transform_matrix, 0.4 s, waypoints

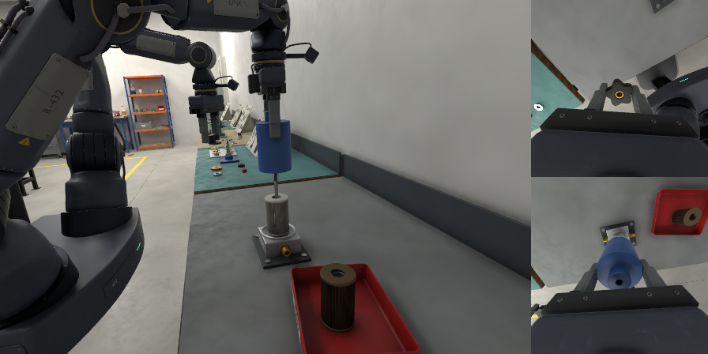R 511 36 1131, -1 0 -100, 0 -100 0, 73. L 358 281 1090, 0 0 -100, -50 -87 0, 44. Base. Camera 435 -580 1205, 9 96 -28, 99 -11 -6
right matrix: 1.000 0.002 -0.005 0.511 0.002 -1.000 0.000 0.036 -0.005 0.000 -1.000 1.131; gripper: 0.073
left matrix: 0.866 -0.500 -0.004 0.358 -0.500 -0.866 0.000 0.281 -0.003 0.002 -1.000 1.090; gripper: 0.044
base: 0.000 0.000 0.000

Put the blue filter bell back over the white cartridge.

right matrix: 1.000 0.002 -0.005 0.509 0.002 -1.000 0.000 0.036 -0.005 0.000 -1.000 1.033; gripper: 0.063
left matrix: 0.866 -0.500 -0.004 0.358 -0.500 -0.866 0.002 0.281 -0.004 0.000 -1.000 1.091; gripper: 0.034
